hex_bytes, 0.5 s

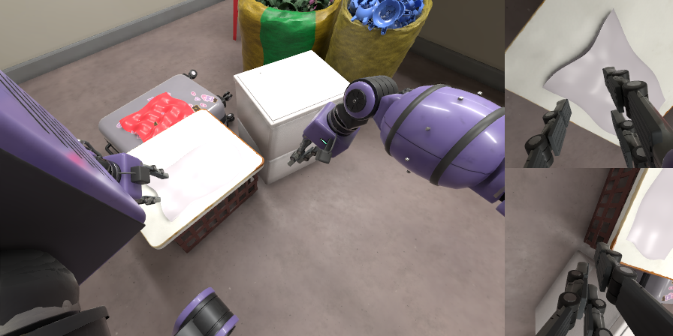R 129 518 372, -32 93 16, -76 -35 55, 3. L -258 545 288, 14 93 34, -16 -32 93, 46. Camera 984, 0 84 54, 100 0 0

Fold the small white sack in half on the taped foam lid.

911BD6BD84E98A965BF269AE82F976581562DAAC41
